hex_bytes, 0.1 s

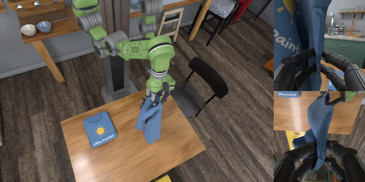R 129 606 307, 12 97 -23, 86 2 51, 0, tips 17 -5 148, 18 9 148, -18 7 148, -18 -7 148. L 93 868 382, -70 1 -72, -72 1 70, 0, tips 19 6 148, 18 -10 148, -18 -10 148, -18 6 148. Base. Camera 1205, 6 86 50, 100 -6 0

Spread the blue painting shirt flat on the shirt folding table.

81C7F88077E57FB871FFF80080080080080080080080080080080080080D7E47A880C7EC817FF3800800800800800800800800800800800800800800800
